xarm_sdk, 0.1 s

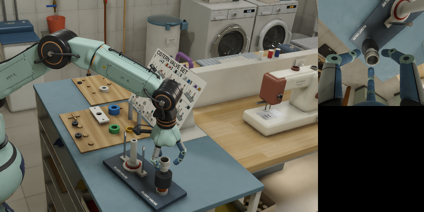R 489 -399 157, 8 8 -99, 86 50 11, 57, tips 0 -36 147, 32 18 146, -32 18 146. Base. Camera -4 -1266 902, 41 78 -48, 90 -43 6
arm.set_servo_cartesian([488.9, -398.6, 157.4, 173.6, -1.4, 120.1])
arm.set_gripper_position(340)
arm.move_thumb(0.0, -36.3, 146.8)
arm.move_index(31.6, 18.4, 146.3)
arm.move_middle(-31.5, 18.3, 146.5)
base.move(0.0, 0.0, 0.0)

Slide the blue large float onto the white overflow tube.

arm.set_servo_cartesian([490.2, -397.1, 176.3, 174.7, -1.0, 121.1])
arm.set_gripper_position(339)
arm.move_thumb(0.0, -37.0, 147.1)
arm.move_index(31.5, 18.5, 146.3)
arm.move_middle(-31.4, 18.3, 146.4)
base.move(0.0, 0.2, 0.0)
